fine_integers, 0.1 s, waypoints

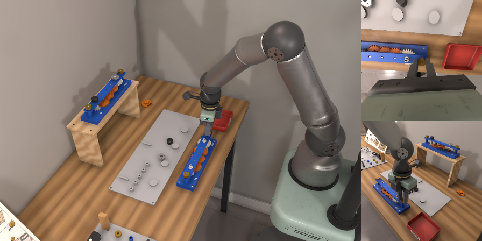R 431 -45 66, 1 0 -100, 16 -99 0, 19. Camera 122 903 1025, 30 -67 -67, -92 -39 -2
43125,-4486,6578,-31306,-2530,-84,1942

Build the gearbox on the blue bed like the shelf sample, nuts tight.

43080,-4495,6574,-31023,4987,-85,46
